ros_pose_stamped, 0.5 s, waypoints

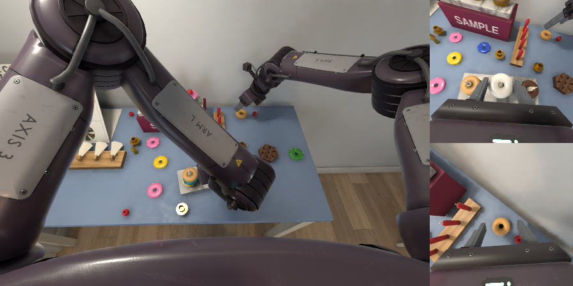R 698 -146 70, 31 28 -91, 67 -74 0, 68. L 400 -9 108, 62 14 -77, 21 -98 0, 56. Base. Head -2 56. Camera 128 -5 633, 55 -2 -83, -4 -100 0
right_pose: {position: {x: 0.6978, y: -0.1461, z: 0.0704}, orientation: {x: -0.910, y: -0.352, z: -0.202, w: 0.078}}
right_gripper: {position: 0.0680}
left_pose: {position: {x: 0.4002, y: -0.0092, z: 0.1081}, orientation: {x: -0.936, y: -0.098, z: -0.336, w: 0.037}}
left_gripper: {position: 0.0560}
base: {forward: 0.0000, left: 0.0000, turn_left: 0.000}
head: {pan: -0.036, tilt: 0.979}

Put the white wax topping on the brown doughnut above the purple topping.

right_pose: {position: {x: 0.6978, y: -0.1462, z: 0.0705}, orientation: {x: -0.911, y: -0.352, z: -0.202, w: 0.077}}
left_pose: {position: {x: 0.4002, y: -0.0089, z: 0.1060}, orientation: {x: -0.936, y: -0.098, z: -0.336, w: 0.037}}
left_gripper: {position: 0.0533}
base: {forward: 0.0000, left: 0.0001, turn_left: 0.000}
